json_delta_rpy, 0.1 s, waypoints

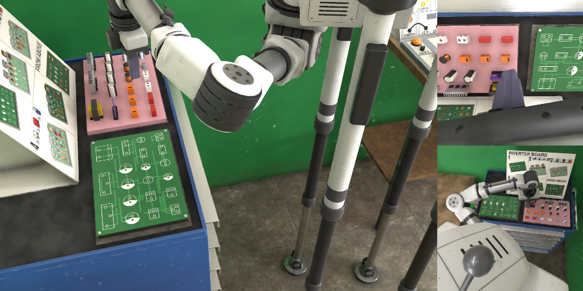R 592 54 1107, 2 1 -100, -52 85 0, 0. Base. Camera 308 914 1732, 8 -71 -70, -100 -10 -2

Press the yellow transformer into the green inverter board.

{"arm": {"position": {"x": -4.1, "y": 1.3, "z": -4.4}, "rotation": {"roll": -0.6, "pitch": 1.2, "yaw": 0.0}}, "base": {"forward": 0.5, "left": -0.4, "turn_left": 0.0}}
